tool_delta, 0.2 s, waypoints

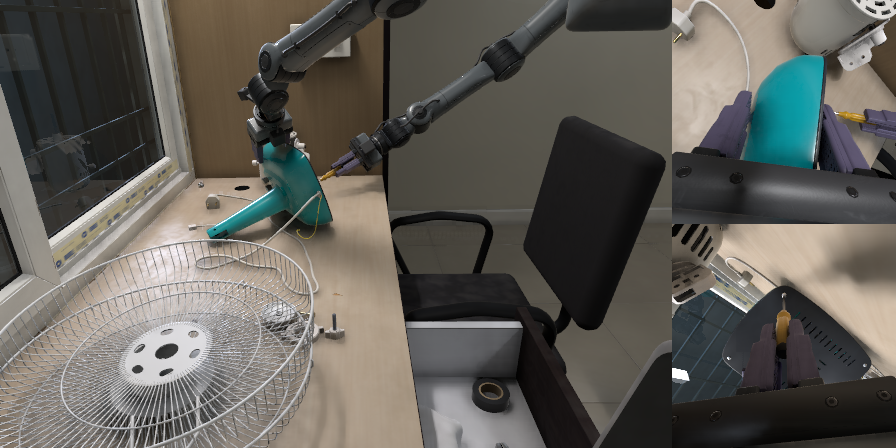R -9 388 1272, -84 38 -39, 54 71 -46, 12. L -171 295 1145, -11 76 64, 84 -26 47, 60. Base. Camera 461, -1 40 92, 100 3 0

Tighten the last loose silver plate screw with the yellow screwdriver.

R501502498499500446488 L491505508496499499464 B500500500
